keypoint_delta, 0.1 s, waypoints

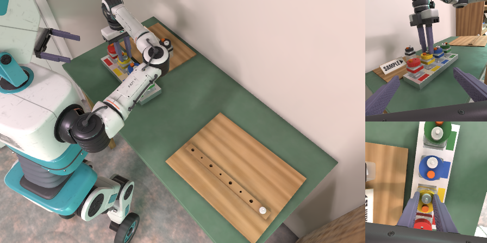R -253 888 903, 0 100 0, -77 0 -64, 31. L -489 878 940, 97 21 -10, -10 0 -100, 128. Base. Camera 996, 0 84 54, 100 0 0

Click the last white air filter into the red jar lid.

R498484501500500500500500500 L500500500 B500500501
